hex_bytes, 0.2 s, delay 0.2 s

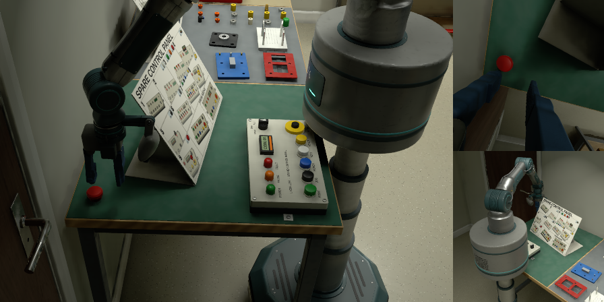R -229 824 873, 1 100 0, 100 -1 0, 49. Base. Camera 911, 3 64 77, 100 -4 0

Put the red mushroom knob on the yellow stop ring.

85479E88680280C76F737800800800
